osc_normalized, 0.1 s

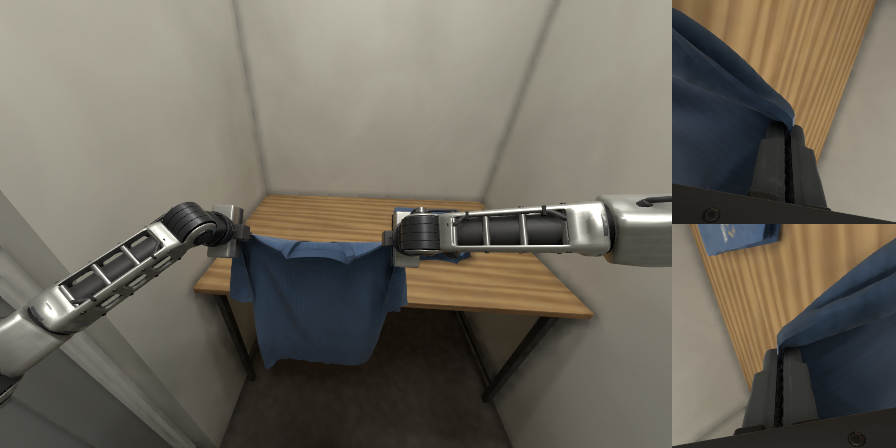R 598 -110 257, 76 0 -65, -65 0 -76, 2. L 598 273 261, 77 0 -64, 64 0 77, 2. Base. Head 4 32. Camera 130 6 599, 85 6 -53, 7 -100 0

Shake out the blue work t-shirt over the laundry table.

[0.000, 0.000, 0.000, 0.000, 0.000, 0.000, 0.99, 0.000, 0.000, 0.000, 0.000, 0.000, 0.000, 0.97, 0.000, 0.000, 0.000, 0.000, 0.000]
